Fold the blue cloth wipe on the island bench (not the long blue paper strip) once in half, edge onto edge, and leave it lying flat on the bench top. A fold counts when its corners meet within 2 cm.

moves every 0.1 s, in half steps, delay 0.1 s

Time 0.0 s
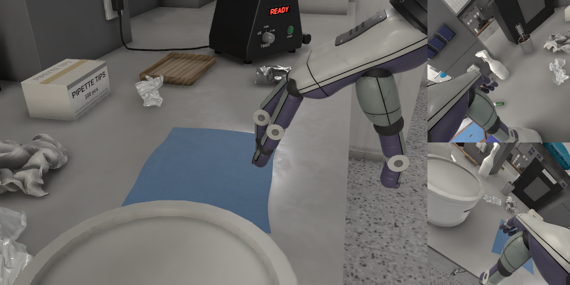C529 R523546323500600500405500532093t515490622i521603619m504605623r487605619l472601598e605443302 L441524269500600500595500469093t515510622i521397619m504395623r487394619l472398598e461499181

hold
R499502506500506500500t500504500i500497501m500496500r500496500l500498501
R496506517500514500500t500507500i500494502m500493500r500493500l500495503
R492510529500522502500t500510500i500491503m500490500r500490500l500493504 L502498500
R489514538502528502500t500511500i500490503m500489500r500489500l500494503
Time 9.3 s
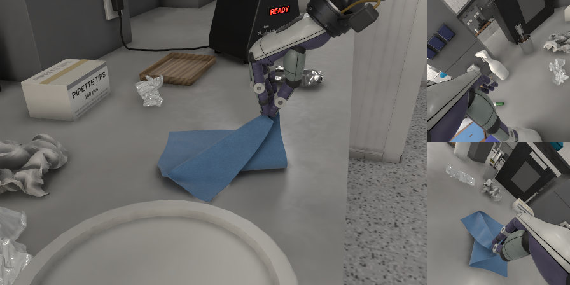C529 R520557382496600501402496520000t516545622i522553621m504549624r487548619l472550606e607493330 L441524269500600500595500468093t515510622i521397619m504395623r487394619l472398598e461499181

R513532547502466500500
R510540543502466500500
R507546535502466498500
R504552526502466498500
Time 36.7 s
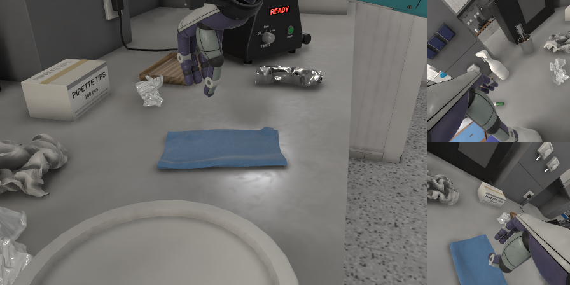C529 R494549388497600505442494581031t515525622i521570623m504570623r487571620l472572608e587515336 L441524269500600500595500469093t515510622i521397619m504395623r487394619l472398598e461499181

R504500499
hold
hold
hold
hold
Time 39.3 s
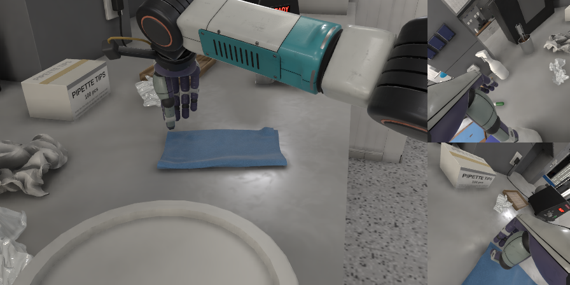C529 R479571403500600498489502599014t515533622i521562623m504562622r487563620l472565608e549530330 L441524269500600500595500468093t515510622i521397619m504395623r487394619l472398598e461499181

R500512502496500499500
R500524502492500499500
R498524502494500501500
R500518502
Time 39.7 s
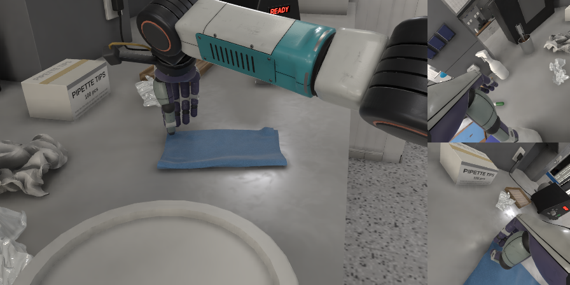C529 R479575403501600494489506599014t515533622i521562623m504562622r487563620l472565608e546531329 L441524269500600500595500469093t515510622i521397619m504395623r487394619l472398598e461499181

R500514500
R502510500
R502504500
Rt500502500i500498500m500500501r500498500l500497500
R500504502t500504499r500496500l500495500
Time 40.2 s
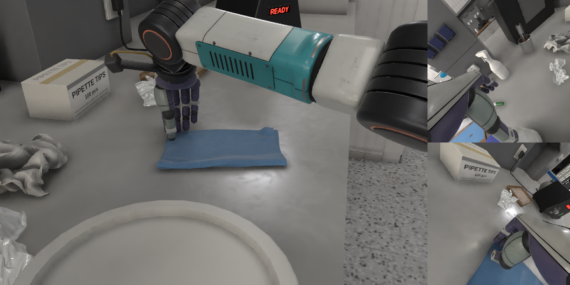C529 R479577403500600495489505599014t515533622i521562623m504562622r487562620l472565608e546531329 L441524269500600500595500468093t515510622i521397619m504395623r487394619l472398598e461499181

Rt501510497i500495499m500499500r500495500l500494500
R501504504t502516494i500492498m500497499r500495500
R501504504t502517494i500491498m500497499l501497500
Rt501512495i500493498m500497499l501498500
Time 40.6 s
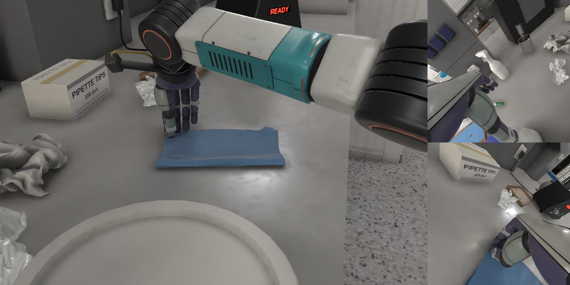C529 R479578404500600495489505599000t516544619i521556621m504558621r487557620l472559608e545531329 L441524269500600500595500468093t515510622i521397619m504395623r487394619l472398598e461499181

Rt501507497r500498500l500498500
Rt501504498m500499500r500497500l500497500
Rt500501500i500496499m500500501
Rt500499501i500498499
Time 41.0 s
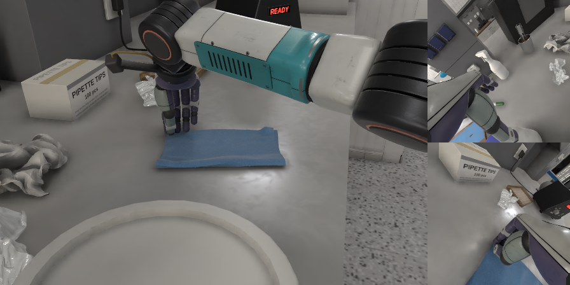C529 R479578404500600495489505599000t516547618i521556621m504556621r487554620l472556607e545531329 L441524269500600500595500468093t515510622i521397619m504395623r487394619l472398598e461499181

Rt500498502i500499500m500501502
Rt500497502l500499500
Rt500499501
Rt500501500i500497500m500501501r500499500
